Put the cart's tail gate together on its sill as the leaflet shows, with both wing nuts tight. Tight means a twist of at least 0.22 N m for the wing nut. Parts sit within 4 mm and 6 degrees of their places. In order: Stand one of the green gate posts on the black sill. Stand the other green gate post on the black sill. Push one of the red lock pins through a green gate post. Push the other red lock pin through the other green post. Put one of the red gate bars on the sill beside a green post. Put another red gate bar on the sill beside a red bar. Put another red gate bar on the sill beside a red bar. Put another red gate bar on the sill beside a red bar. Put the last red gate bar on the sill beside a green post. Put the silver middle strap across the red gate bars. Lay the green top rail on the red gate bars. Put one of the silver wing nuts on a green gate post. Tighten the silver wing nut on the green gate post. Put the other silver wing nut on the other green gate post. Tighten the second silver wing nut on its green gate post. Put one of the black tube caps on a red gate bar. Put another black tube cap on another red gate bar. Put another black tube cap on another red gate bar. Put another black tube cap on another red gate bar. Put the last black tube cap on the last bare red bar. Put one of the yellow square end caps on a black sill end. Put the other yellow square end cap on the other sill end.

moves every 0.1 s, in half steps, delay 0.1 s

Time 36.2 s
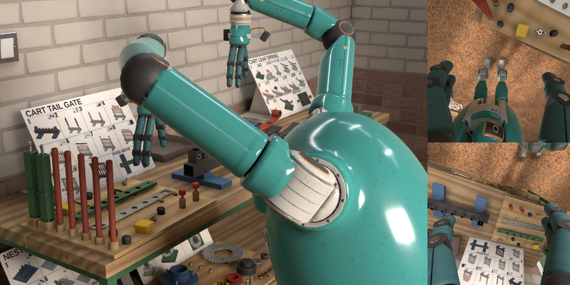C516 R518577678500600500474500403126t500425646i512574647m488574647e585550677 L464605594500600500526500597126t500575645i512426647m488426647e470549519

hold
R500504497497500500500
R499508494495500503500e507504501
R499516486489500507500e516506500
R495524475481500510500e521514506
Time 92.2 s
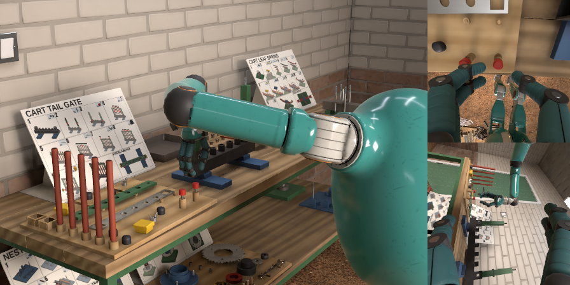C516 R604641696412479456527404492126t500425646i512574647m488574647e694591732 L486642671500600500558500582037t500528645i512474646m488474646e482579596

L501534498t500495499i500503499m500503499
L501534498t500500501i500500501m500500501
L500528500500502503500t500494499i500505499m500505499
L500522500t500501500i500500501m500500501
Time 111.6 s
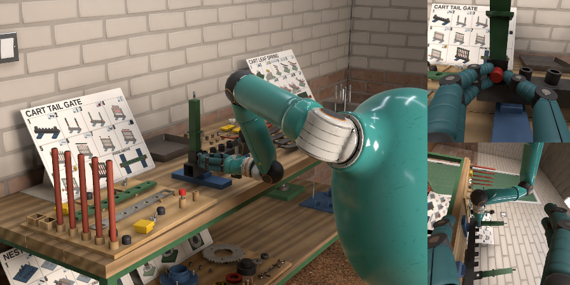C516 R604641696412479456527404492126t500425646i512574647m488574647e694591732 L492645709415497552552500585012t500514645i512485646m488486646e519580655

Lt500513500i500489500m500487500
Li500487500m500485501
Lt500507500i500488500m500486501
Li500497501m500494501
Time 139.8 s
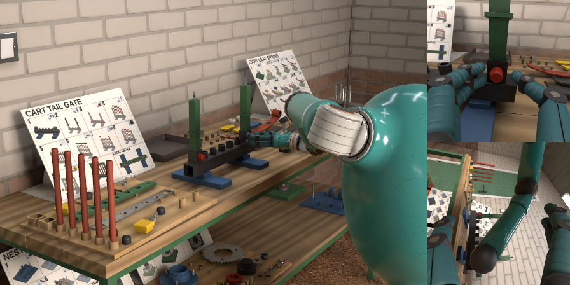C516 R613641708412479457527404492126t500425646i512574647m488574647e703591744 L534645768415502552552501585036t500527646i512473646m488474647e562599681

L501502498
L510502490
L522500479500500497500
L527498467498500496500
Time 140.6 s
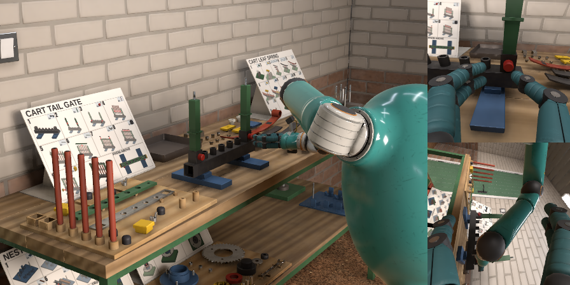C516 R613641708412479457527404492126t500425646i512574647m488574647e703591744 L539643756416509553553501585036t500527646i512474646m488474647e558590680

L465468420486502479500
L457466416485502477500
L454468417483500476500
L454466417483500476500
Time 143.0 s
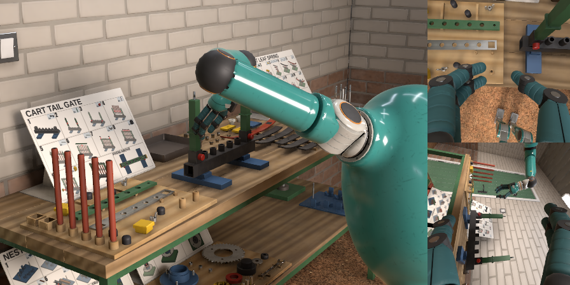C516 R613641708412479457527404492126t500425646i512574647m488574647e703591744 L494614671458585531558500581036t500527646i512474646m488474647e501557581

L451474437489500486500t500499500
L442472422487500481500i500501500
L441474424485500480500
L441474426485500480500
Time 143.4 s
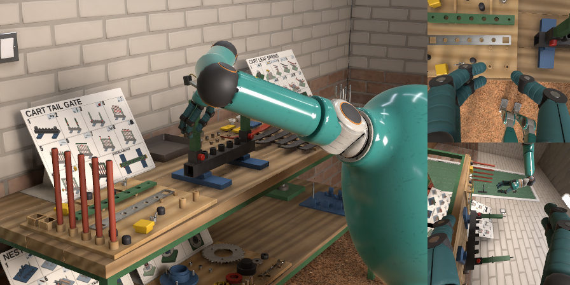C516 R613641708412479457527404492126t500425646i512574647m488574647e703591744 L484609658467591524558500581035t500527646i512474646m488474647e502562571

L438476427487500481500
L440476428487500481500
L440476428485498483500m500501500
L440476428485498483500
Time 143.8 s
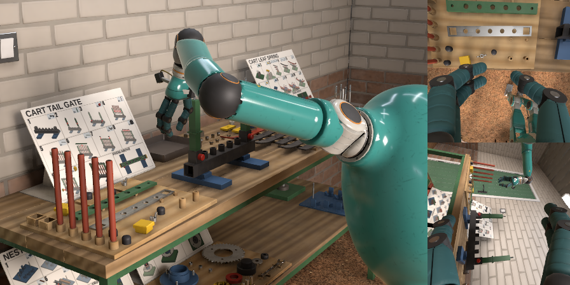C516 R613641708412479457527404492126t500425646i512574647m488574647e703591744 L471603641482597515558499581035t500526646i512475646m488474647e503566564

L443474428485500483500
L444476426485500483500
L445478425487500484500
L446484427489500488500
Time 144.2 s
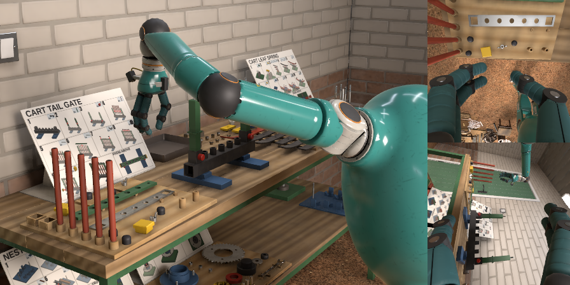C516 R613641708412479457527404492126t500425646i512574647m488574647e703591744 L459598625495600505558499582034t500526646i512475646m488475647e503566565

L449490433491500492500
L451494434495500496500
L453498434498500499500
L452502435e501496498
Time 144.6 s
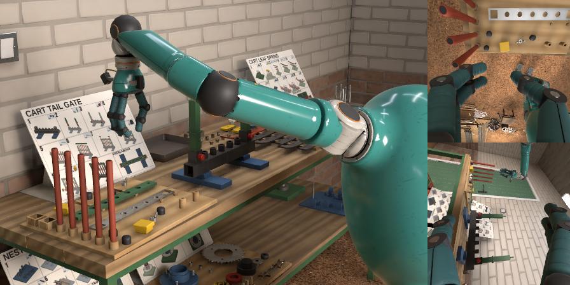C516 R613641708412479457527404492126t500425646i512574647m488574647e703591744 L448596610501600501558499582034t500526646i512475646m488475647e502566567

L454504439
L461510450
L470518460
L480520471
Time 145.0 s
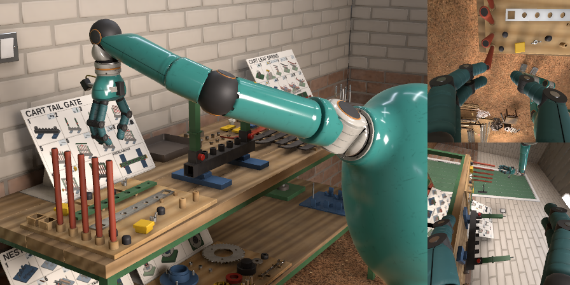C516 R613641708412479457527404492126t500425646i512574647m488574647e703591745 L439598597501600501558499582034t500526646i512475646m488475647e502565567

L486522479
L493522489
L500520497
L502514501
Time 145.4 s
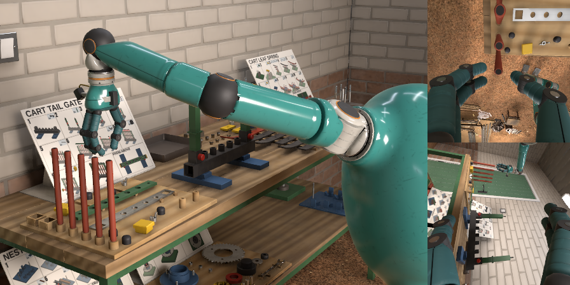C516 R613641708412479457527404492126t500425646i512574647m488574647e703591745 L437602594501600500558499582034t500526646i512475646m488475647e502567567

L500510500
hold
hold
hold
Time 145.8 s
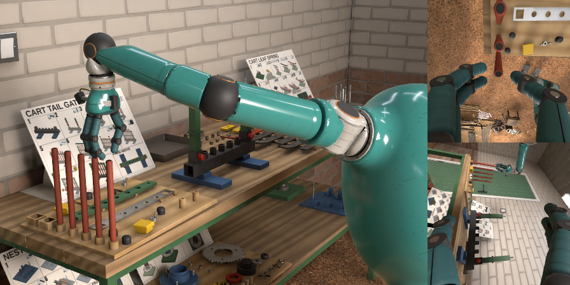C516 R613641708412479457527404492126t500425646i512574647m488574647e703591745 L437604594501600500558500582034t500526646i512475646m488475647e502568565

Re507504498 L500506500t500499500i500501500e497518500
L503512500i500499500
L507520495t500496499i500503500m500503500
L507518495t500498500i500502500m500502500
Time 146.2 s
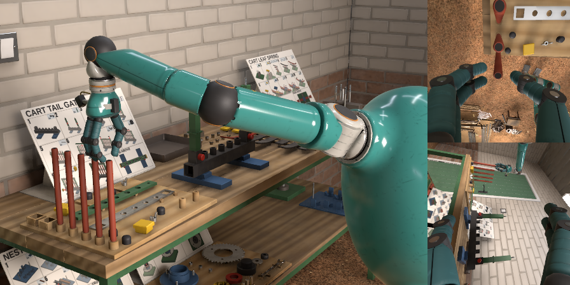C516 R613641708412479457527404492126t500425646i512574647m488574647e704591744 L437606593501600500558500582033t500526646i512475646m488475647e502570565

L505524497499500502500t500494498i500504499m500504499
L504520498t500501500i500499500m500501500
L503512500i500500501
L500506500i500500501
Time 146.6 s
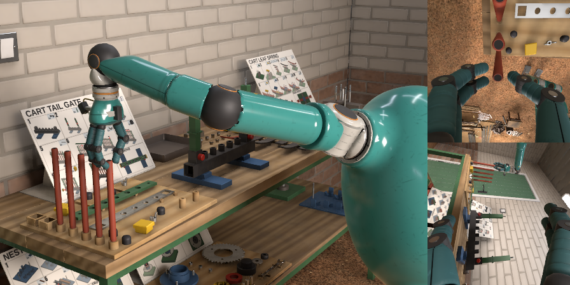C516 R613641708412479457527404492126t500425646i512574647m488574647e704591744 L438610593500600500558501582028t500522645i512477646m488478646e503572562

L500504500m500499500
hold
hold
hold
L498504499t500499500i500502499m500501500
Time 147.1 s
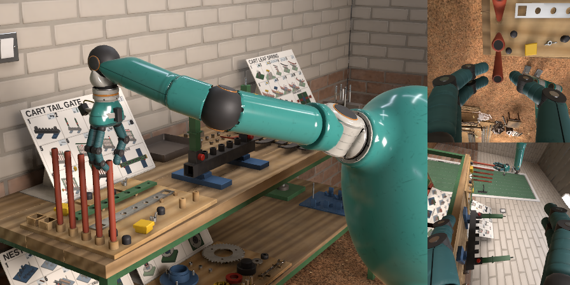C516 R613641708412479457527404492126t500425646i512574647m488574647e704591744 L438611593500600500558500582030t500524645i512477647m488477646e503572561

L498506499t500493498i500506498m500506498
L500506500t500496500i500505500m500505500
Lt500497501
Lt500498501i500503501m500502501
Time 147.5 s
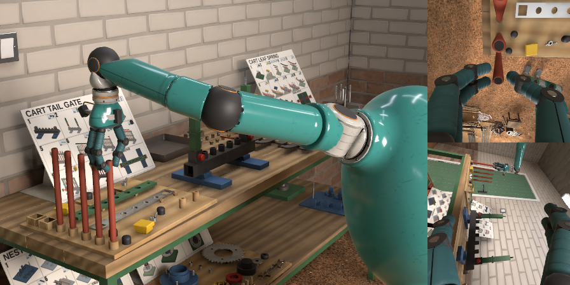C516 R613641708412479457527404492126t500425646i512574647m488574647e704591744 L438612593500600500558500582021t500520644i512482646m488481646e503572561

Lt500497501i500504501m500504501
Lt500495500i500505500m500504500
Lt500495500i500505500m500505500
Lt500495500i500506500m500505500
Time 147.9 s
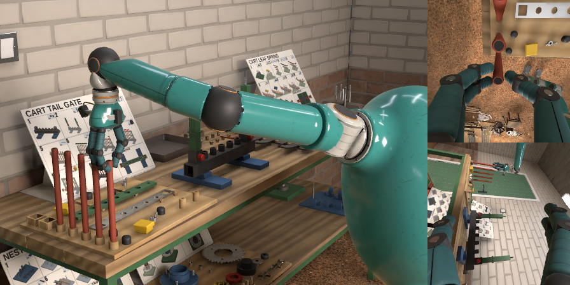C516 R613641708412479457527404492126t500425646i512574647m488574647e704591744 L438612593500600500558500582014t500517645i512486647m488484647e503572561

Lt500495500i500506500m500505500
Lt500495500i500506500m500505500
Lt500498499i500502499m500502499
Lt500490495i500507496m500508496
Lt500483491i500513493m500514493
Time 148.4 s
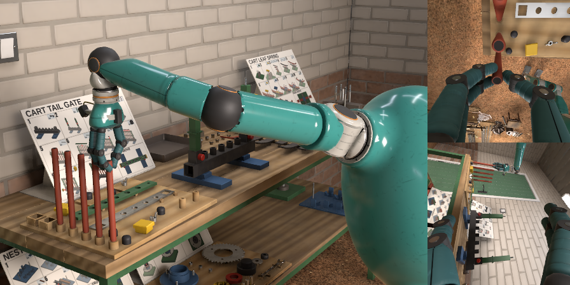C516 R613641708412479457527404492126t500425646i512574647m488574647e704591744 L438612593500600500558500582007t500513646i512490648m488488647e503572561

Lt500479489i500516492m500516492
Lm500515493
L500498500
L500496500i500512494m500516493
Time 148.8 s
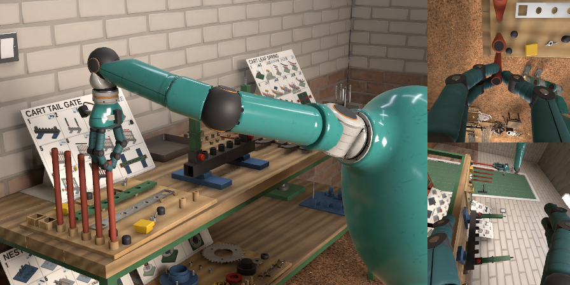C516 R613641708412479457527404492126t500425646i512574647m488574647e704591744 L438612593500600500558500582002t500511644i512493645m488489646e503572561

L500492500i500511495
L500486500
L500482500
L500476500
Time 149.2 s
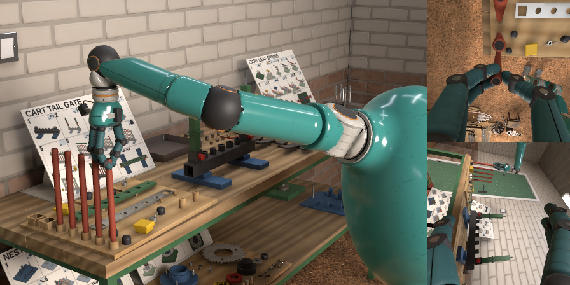C516 R613641708412479457527404492126t500425646i512574647m488574647e704591744 L438611593500600500558500582002t500511644i512494645m488489646e503572561

L499470502
L501464506
L504462508500502500500
L511462514500504500500
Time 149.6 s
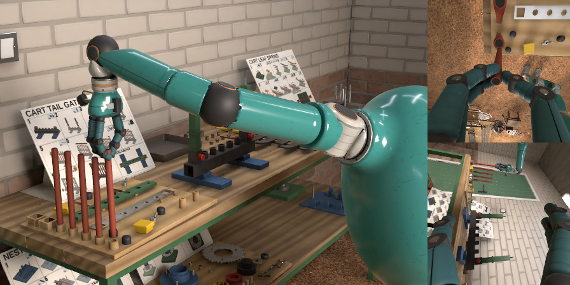C516 R613641708412479457527404492126t500425646i512574647m488574647e704591744 L438604593500600500558500582002t500511644i512494645m488489646e502571564

L521468522498508499500
L531474535500514500500
L537482546500518500500
L544488559500520500500
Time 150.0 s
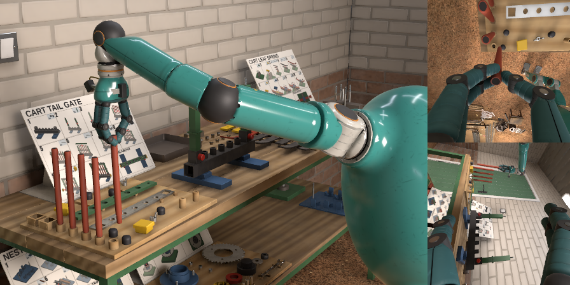C516 R613641708412479457527404492126t500425646i512574647m488574647e704591744 L442597598500600500563500578002t500510644i512494645m488489646e502569565

L551490567500520500500
L555492568501522498500
L558492565501522498500
L558490562501522498500
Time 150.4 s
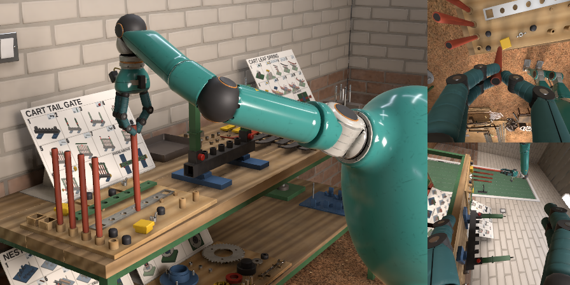C516 R613641708412479457527404492126t500425646i512574647m488574647e704591744 L453595612499600500574501567002t500510644i512494645m488489646e502569565

L558490562501522498500e500484516
L555492565501522498500
L557488567500524500500
L555490565500524500500
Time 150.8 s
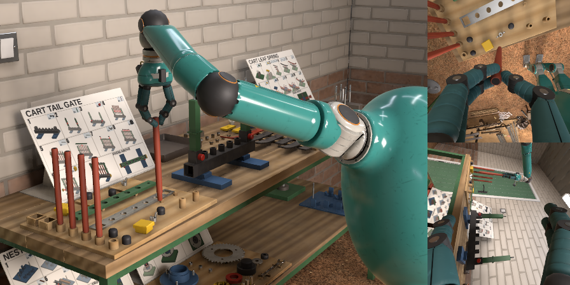C516 R613641708412479457527404492126t500425646i512574647m488574647e704591744 L465593626500600500585500553002t500510644i512494645m488489646e502566568

L555492568501522498500
L557490567501522498500
L559488566501522498500
L560486569501522498500
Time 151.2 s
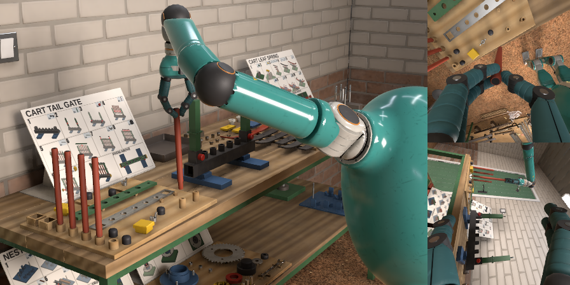C516 R613641708412479457527404492126t500425646i512574647m488574647e704591744 L478591640500600500593500538002t500510644i512494645m488489646e501562575

L554488567500522500500
L546490558500520500500
L539492547501516498500e502478535
L524494530501512498500
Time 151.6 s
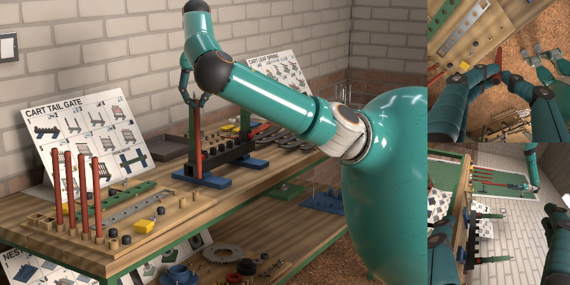C516 R613641708412479457527404492126t500425646i512574647m488574647e704591744 L489589655500600500597500522002t500510644i512494645m488489646e500557586

L515496517500508500500
Li500510496m500517492
L500498503
hold
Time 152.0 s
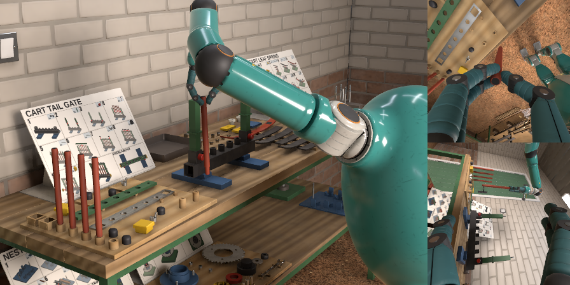C516 R613641708412479457527404492126t500425646i512574647m488574647e704591744 L493588659500600500599500516002t500510644i512494645m488489646e501555589

hold
hold
B507499504
B519497511
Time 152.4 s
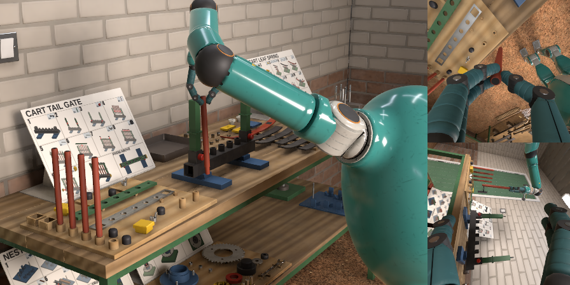C516 R613641708412479457527404492126t500425646i512574647m488574647e704591744 L493588660500600500599500516002t500510644i512494646m488489646e501555589

B533496519
L495504509 B544495525
B553494530
B559493534
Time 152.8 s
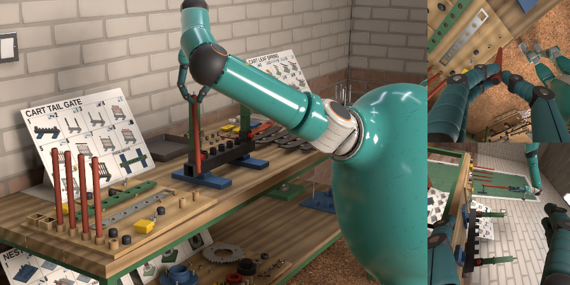C516 R602641718415479452527404493126t500425646i512574647m488574647e691591759 L485588663500600500598500521002t500510644i512494646m488489646e496555593

B561493535
B561493535
B556493532
B549494529
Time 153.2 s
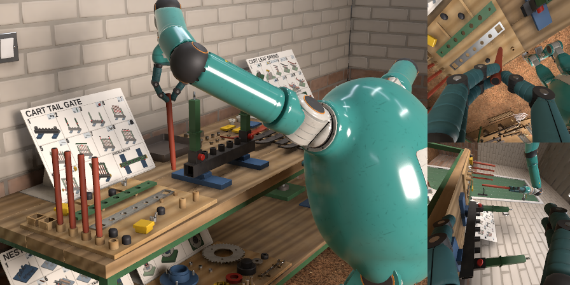C516 R577641737420479444528404496126t500425646i512574647m488574647e661591787 L466588670500600500595500532002t500510644i512494646m488489646e485555602

B540495523
B528497517
B515498509
hold
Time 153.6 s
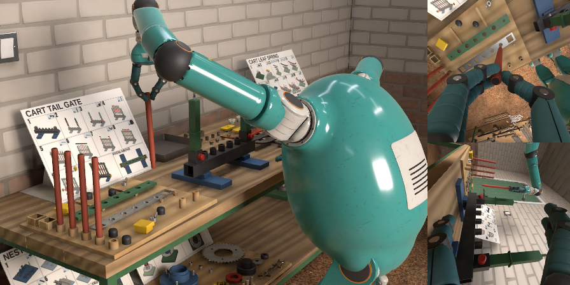C516 R558641749425479438528404498126t500425646i512574647m488574647e639591804 L453589674500600500592500538002t500510644i512494646m488489646e477555607

hold
hold
hold
hold
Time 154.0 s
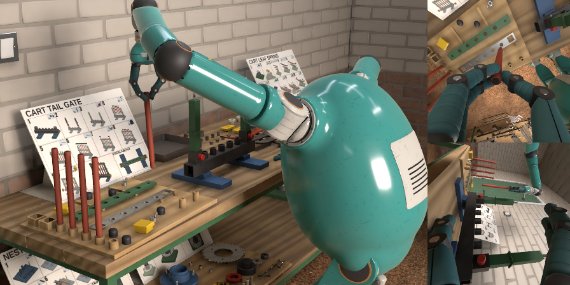C516 R558641749425479437528404498126t500425646i512574647m488574647e638591805 L453588673500600500592500539002t500510644i512494646m488489646e476555607

hold
hold
hold
hold
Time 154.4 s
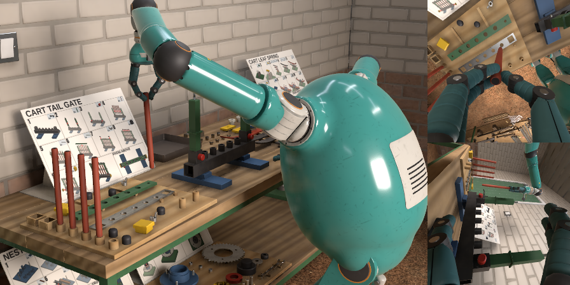C516 R558641749425479438528404498126t500425646i512574647m488574647e638591805 L453588674500600500592500539002t500510644i512494646m488489646e476555607

L504498511500504500500
L509498523500510500500
L517496542499518502500
L522496559500522503500
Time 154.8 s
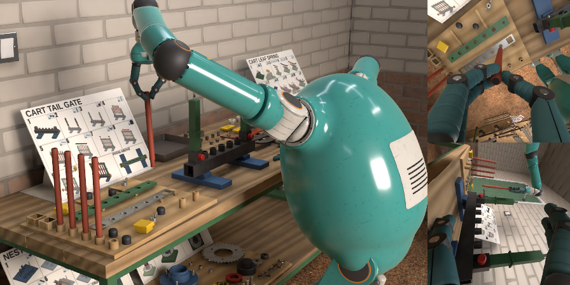C516 R558641749425479438528404498126t500425646i512574647m488574647e638591805 L454588676500600500593500536002t500510644i512494646m488489646e476554609

L524494569500526503500
L524496571500528503500
L527496574500530503500e500482560
L527498574500530503500
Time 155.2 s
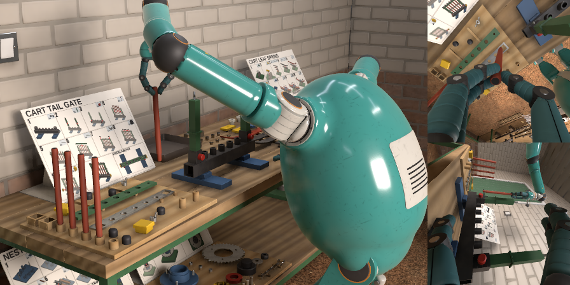C516 R558641749425479438528404498126t500425646i512574647m488574647e638591805 L458587690498600500598502517002t500510644i512494646m488489646e474551620

L527496574500528503500
L528498570500524503500
L528498561500518503500i500509496m500518491
L530498555502512501500
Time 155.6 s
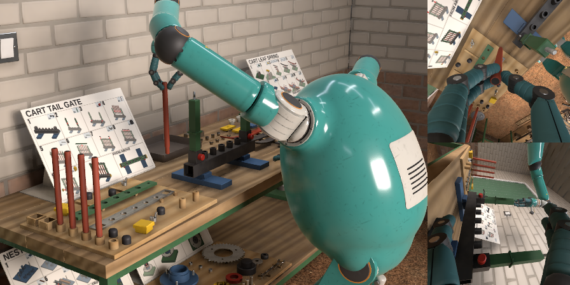C516 R558641749425479438528404498126t500425646i512574647m488574647e638591805 L464587706496600500600504496002t500510644i512494646m488489646e475549634

L532498546e511488540
L533498542500502500500
L534498541
L534500541
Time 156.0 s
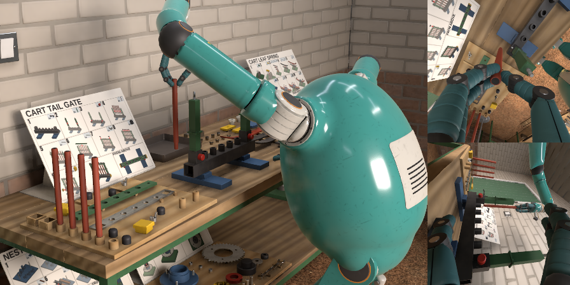C516 R558641749425479437528404498126t500425646i512574647m488574647e638591805 L471586717495600501599505491002t500510644i512494646m488489646e477547644

L534500543
L536502542
L535502533
L533498519
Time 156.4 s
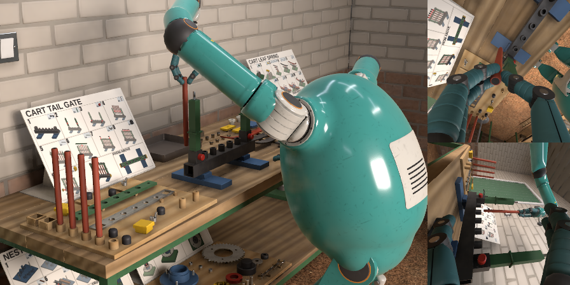C516 R558641749425479438528404498126t500425646i512574647m488574647e638591805 L479587726495600500599505491002t500510644i512494646m488489646e479546653

L532496502e510488500
L530498488
L528498481
L528498479
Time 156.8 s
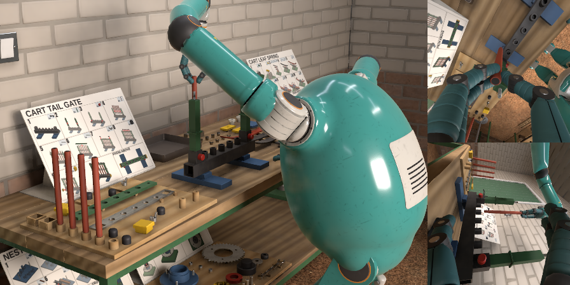C516 R558641749425479438528404498126t500425646i512574647m488574647e638591805 L486587728495600501599505491002t500510644i512494646m488489646e481544655

L526498480
L524500483
L516502490
L508504494
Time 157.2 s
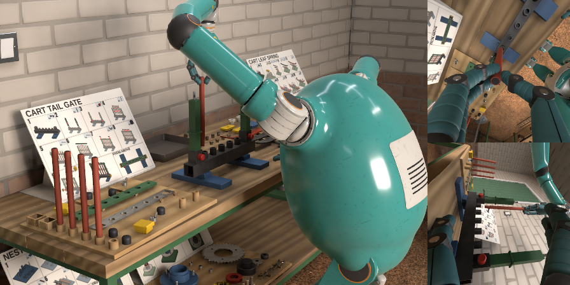C516 R558641749425479438528404498126t500425646i512574647m488574647e638591805 L492587724495600501599505491002t500510644i512494646m488489646e481543651

L503506497
hold
L500502500
hold
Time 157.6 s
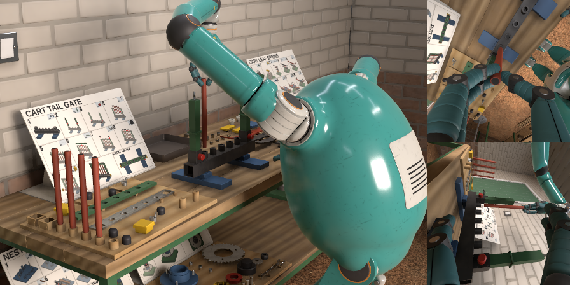C516 R558641749425479438528404498126t500425646i512574647m488574647e638591805 L493588723495600501599505491002t500510644i512494646m488489646e481543650

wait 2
L500500500
L500502500
L499504502
L499506502
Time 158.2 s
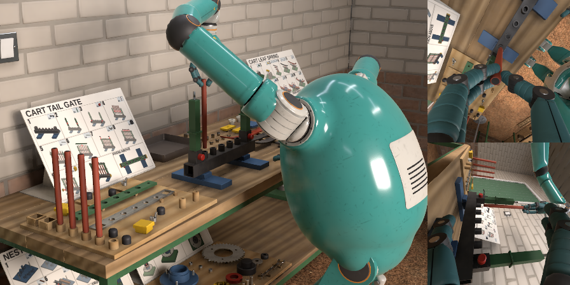C516 R558641749425479438528404498126t500425646i512574647m488574647e638591805 L493588723495600501599505491002t500510644i512494646m488489646e481543650

L502506501
L502506501
L500506500
hold
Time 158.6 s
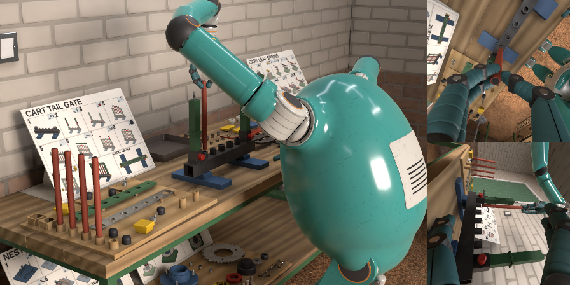C516 R558641749425479438528404498126t500425646i512574647m488574647e638591805 L493590723495600501599505491002t500510644i512494646m488489646e480544651

L500500500
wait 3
L500502500
hold
L499504502
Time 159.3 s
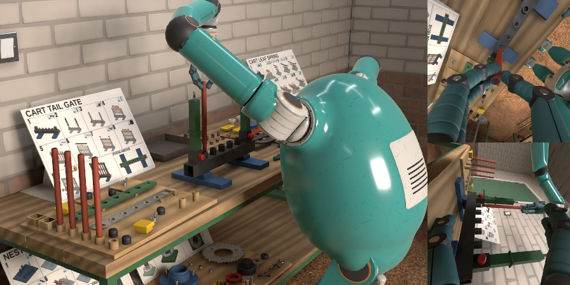C516 R558641749425479438528404498126t500425646i512574647m488574647e638591805 L493590723495600501599505491002t500510644i512494646m488489646e480544650

L499504502
L499506502
L499506502
L499508502e501496498
